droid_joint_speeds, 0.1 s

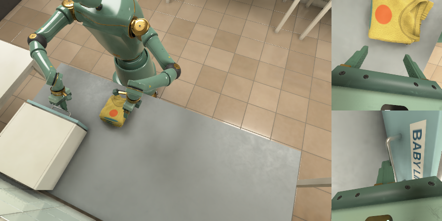R joints 112 9 -92 69 -135 92 126, 697 -18 63, 41 2 -91, 91 0 41, 0. L joints 86 59 -40 94 137 -133 -11, 575 363 130, 17 -25 -95, -98 -1 -17, 90. Torso joints 156. Base. Camera 867 712 1060, -35 -17 -92, -38 92 -2

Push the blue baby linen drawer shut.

[-0.01, -0.05, 0.01, -0.14, 0.03, -0.03, -0.08, 1.00, 0.00, 0.00, 0.00, 0.00, 0.00, 0.00, 0.00, 0.18, 0.000, 0.000, 0.000, 0.00]
